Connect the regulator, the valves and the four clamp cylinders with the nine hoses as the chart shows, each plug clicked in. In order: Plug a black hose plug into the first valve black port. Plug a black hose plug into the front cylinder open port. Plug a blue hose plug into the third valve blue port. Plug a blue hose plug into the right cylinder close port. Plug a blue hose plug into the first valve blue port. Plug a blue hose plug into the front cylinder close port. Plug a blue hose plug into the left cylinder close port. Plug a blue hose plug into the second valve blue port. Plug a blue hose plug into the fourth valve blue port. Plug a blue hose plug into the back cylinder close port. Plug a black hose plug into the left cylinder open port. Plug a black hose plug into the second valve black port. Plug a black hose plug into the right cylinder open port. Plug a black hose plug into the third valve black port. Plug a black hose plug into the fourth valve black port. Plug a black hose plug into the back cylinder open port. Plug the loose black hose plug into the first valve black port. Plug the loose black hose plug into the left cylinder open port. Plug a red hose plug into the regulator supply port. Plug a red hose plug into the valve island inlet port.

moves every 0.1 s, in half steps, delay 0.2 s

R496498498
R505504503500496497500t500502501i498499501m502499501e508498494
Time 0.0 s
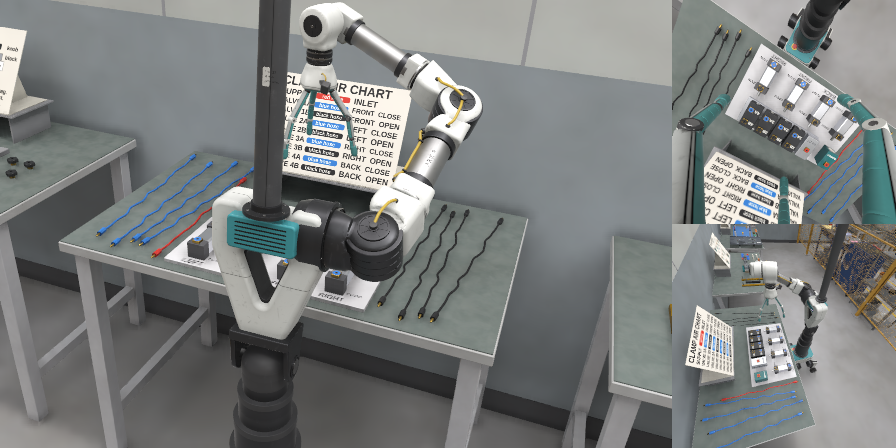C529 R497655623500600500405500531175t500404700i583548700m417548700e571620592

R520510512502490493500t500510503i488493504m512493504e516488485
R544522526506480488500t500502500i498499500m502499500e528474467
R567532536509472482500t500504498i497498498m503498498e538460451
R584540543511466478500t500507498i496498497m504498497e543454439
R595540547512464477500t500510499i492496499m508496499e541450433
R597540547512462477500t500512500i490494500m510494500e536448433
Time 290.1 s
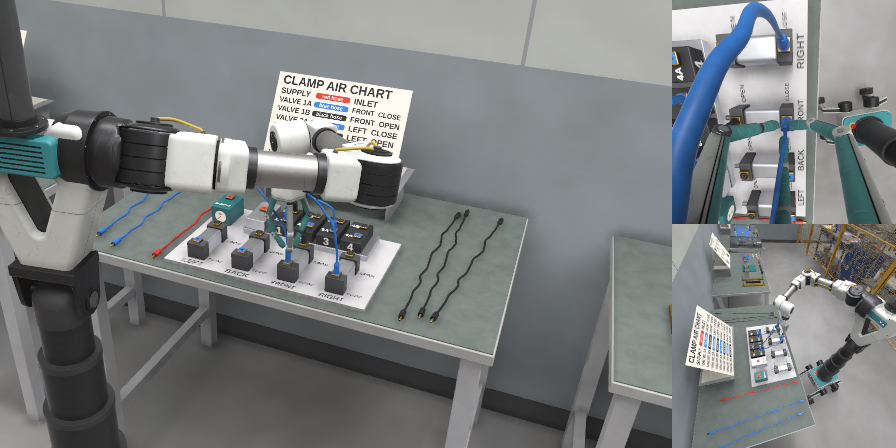C529 R483714604502600507421505439018t500485700i513508700m487508700e523627522

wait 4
R497498500493500501500t500502500i499499500m501499500
R497498500487500503500t500504498i495497498m504497498
R497498500487500503500t500508497i490494496m510494496
Rt500500501i501500500m500500501
Rt500497502i504502502m497502502
Ri505503502m496503502
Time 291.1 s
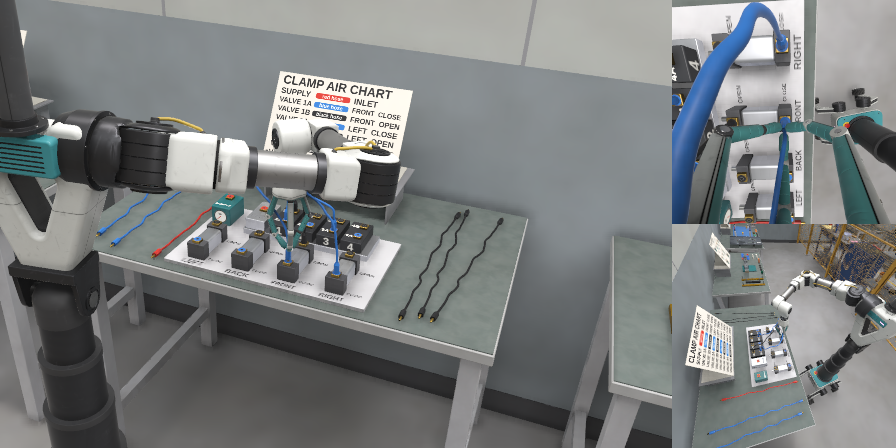C529 R483714603500600501421501439007t500489698i508505698m491505698e523628524

Ri501501501m499501500
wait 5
R496498498
Rt500504500i497498500m502498500
R494498499t500506500i495497500m504497500
Rt500506500i495497500m504497500
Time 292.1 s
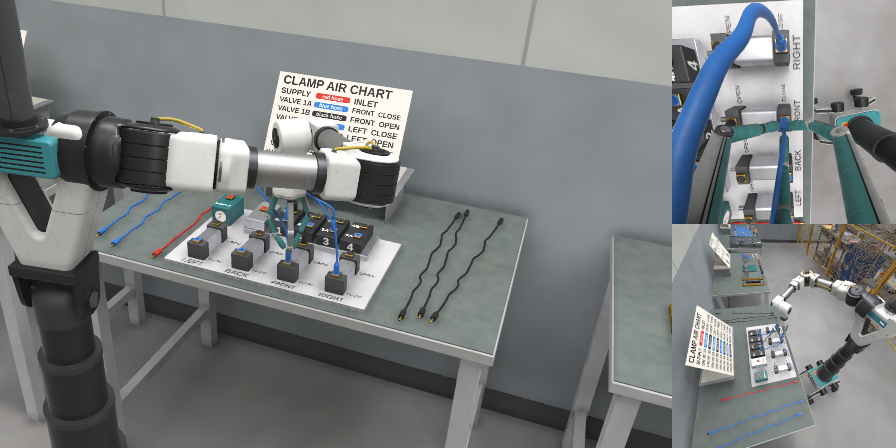C529 R483714603500600500421500439014t500487700i512507700m488507700e523628525

R496498498t500506500i495497500m505498500
Rt500501500i495497500m505497500
R497504497t500503499i497498499m502499499
R497508497t500511496i488493495m511494495
R499512498m511494495
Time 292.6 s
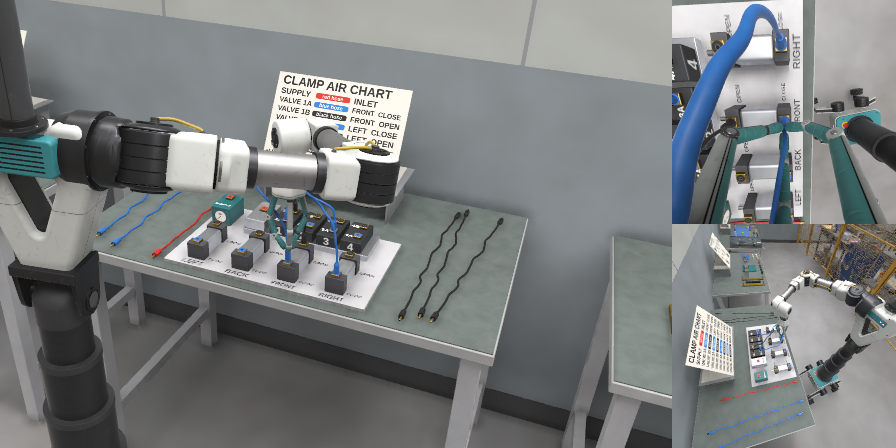C529 R483714603500600500421500439004t500492701i507504701m492505700e523628525

R499514498
R500516497
R499518496
R499520496
R497522497
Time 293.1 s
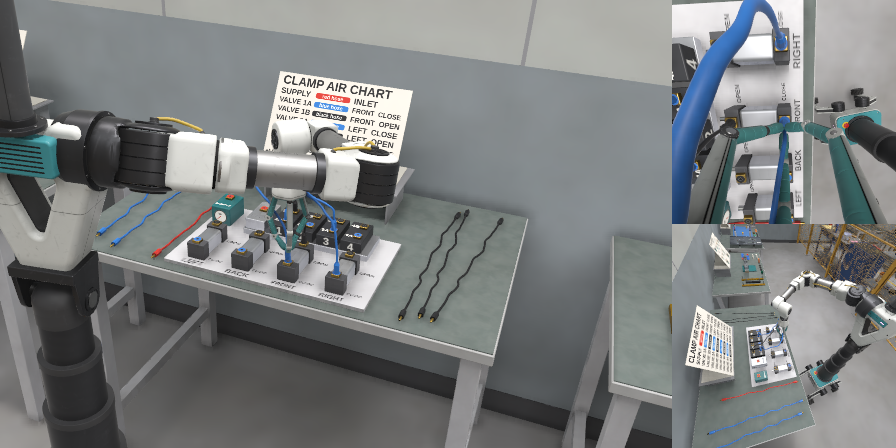C529 R483715603500600501421501439003t500493700i507504700m492505700e522628525

R497524497
R497522497
hold
hold
hold
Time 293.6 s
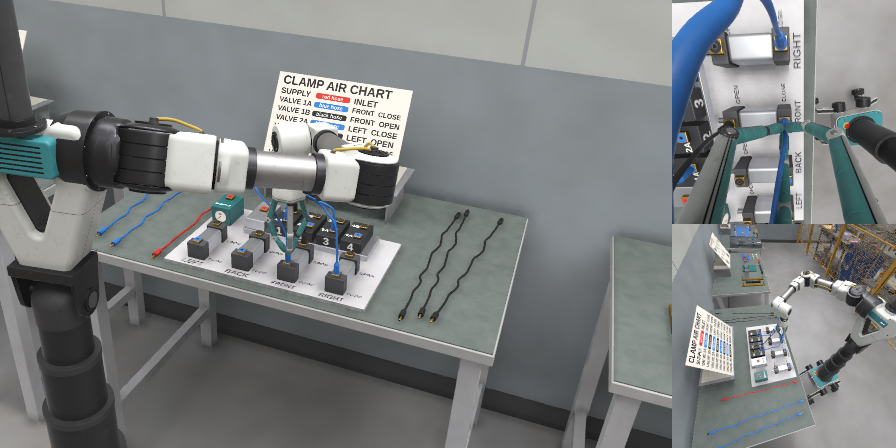C529 R483716603500600501421501439003t500493700i507504700m492505699e522629525

R495514497
R495508497
R495502497
R497498497
R497492497
R497490497
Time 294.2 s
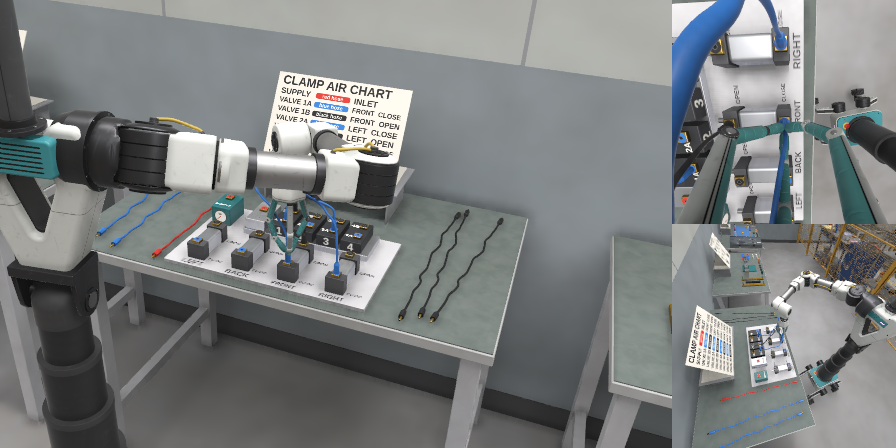C529 R483716603500600501421501439003t500493700i507504700m492505699e522629525

R496490498
hold
hold
hold
R496494498
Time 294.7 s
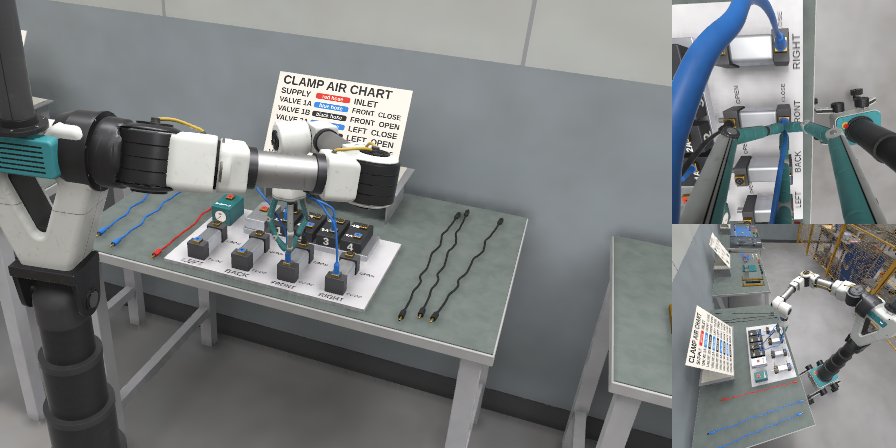C529 R483715603500600500421500439003t500493700i507503700m492505700e522628525

hold
R495490497
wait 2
R496492498t500510496i488494494m512493495
Rt500512496i486493494m514492495
Rt500513495i485492493m515491494
Rt500514494i484491492m516490493
Rt500512495i486493493m515491494
R496494498t500502497i496499496m505497496
R495494497t500499499i500501499m502499499
R495492494t500491500i508506500m494504500
R497488487t500483500i513510500m488507500
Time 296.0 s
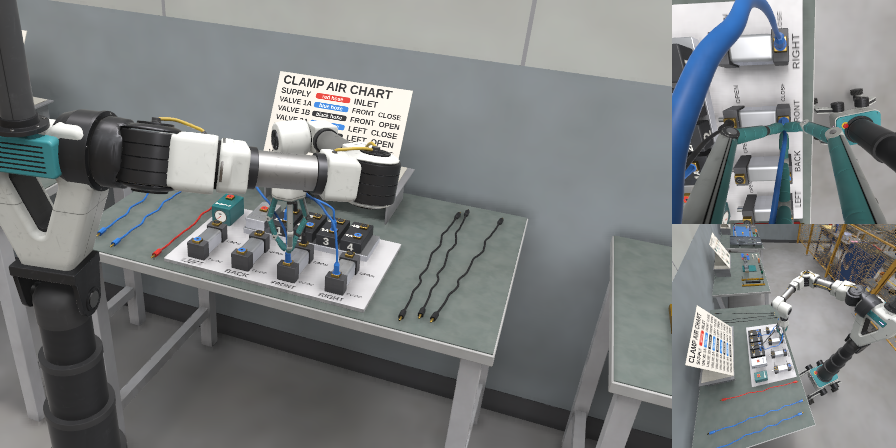C529 R483715603500600500421500439003t500493700i507502700m492505700e522628525

R498490478t500480500i517511500m482510500
R499490470t500483500i516509500m484509500
R497486458t500486500i511506500m489506500
R495482450t500490500
R492482445t500494500
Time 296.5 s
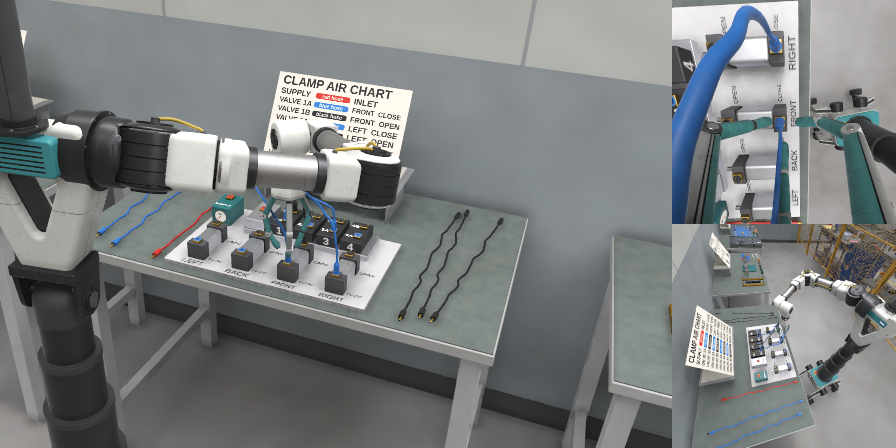C529 R482714600500600500421500439046t500470699i525515699m475515700e523627522

R491486454
R492490471
Rt500501500
R496496495t500504500
Rt500504500
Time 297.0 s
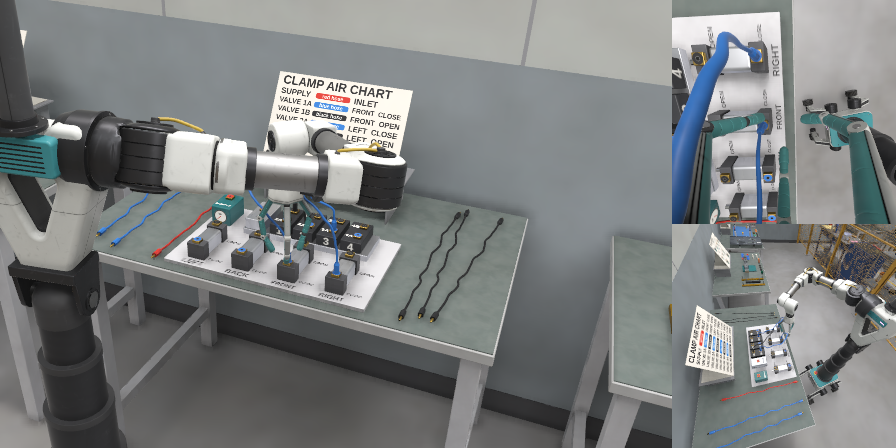C529 R482711591500600501421501439061t500460699i531518699m469518700e525625515

Rt500503500
hold
hold
R499500498
hold
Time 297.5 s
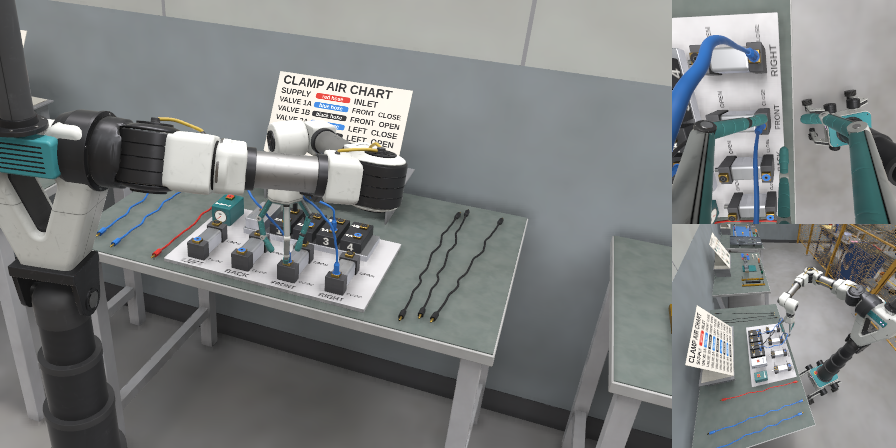C529 R481711591500600500421500439058t500464699i531518699m469518700e525624514

R499500498
hold
hold
R483490485500502500500t500502500i497498500m503498500
R465482472500504500500t500508499i491495498m510494498
R435472465500508500500t500501500i499500500m501499500
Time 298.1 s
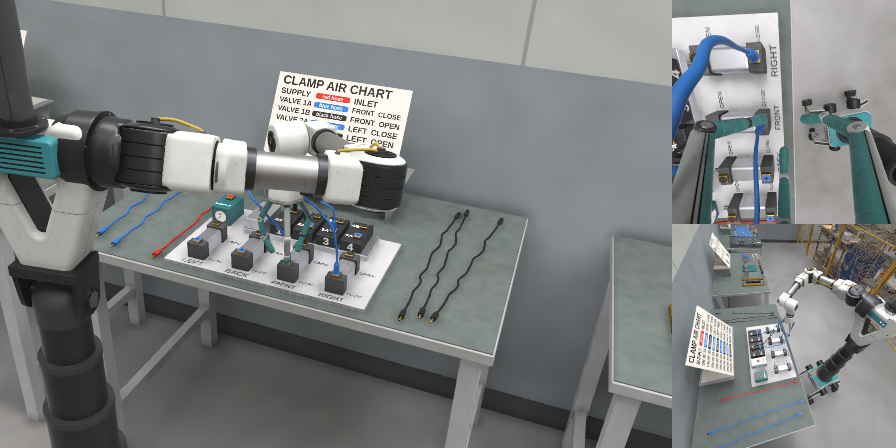C529 R482711591500600500421500439058t500464699i531518699m469518700e525624514

R411466469500512500500t500508498i491495498m509495498
R389464477500516500500t500501501i501500501m498501501
R379466484500518500500t500504499i495497499m506497499e489512566
R374476494500522500500t500499501i502501501m498502501e482516586
R376484505500526500500t500501501i500500501m499500501
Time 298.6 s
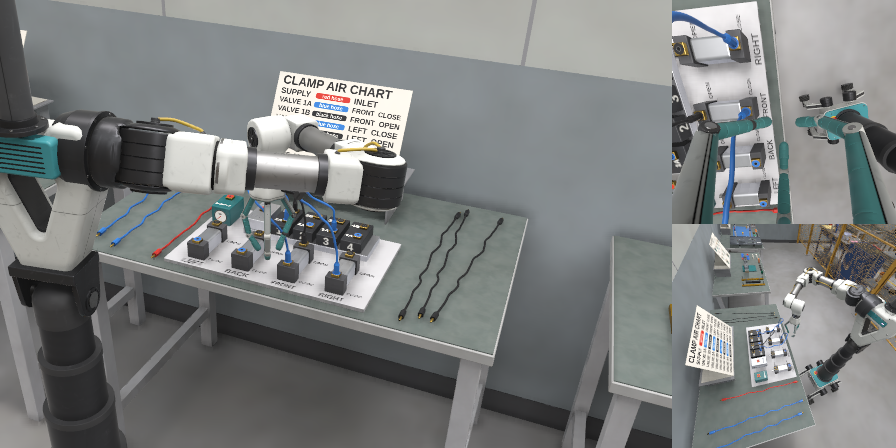C529 R469706586500600501417500444040t500473698i522513698m478513698e524625517

R375496521498530501500t500502500i497498500m503498500
R375502537498532501500t500501500i499500500m501500500
R376508544498534501500t500503499i497498499m504498499
R377510551500534500500t500501501i500500501m499501501
R378510550500534500500t500503499i496498499m504497499
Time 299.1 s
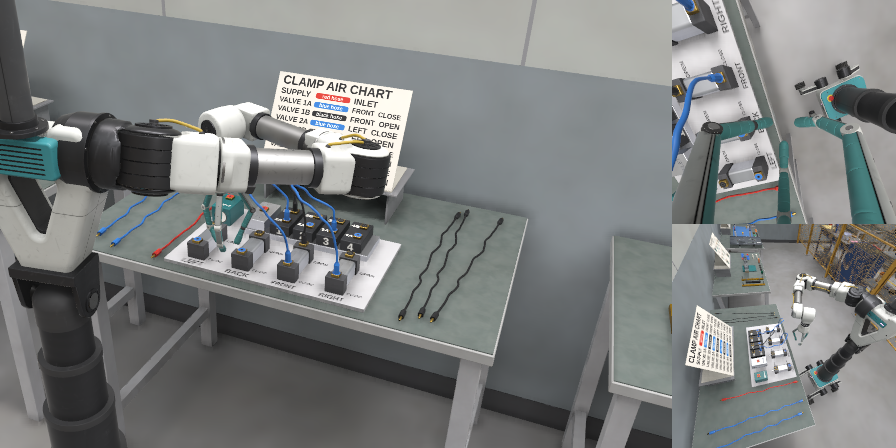C529 R444704588500600500408500460037t500474699i521512699m479512699e518631540

R378512550500536500500t500500501i500500501m499500501
R377512548500536500500t500501500e412528602
R377510548501536502500i501500501m499501501
R376510547503534500500t500504499i495497499m505497499
R374512545503534500500t500502500i498499500m502499500
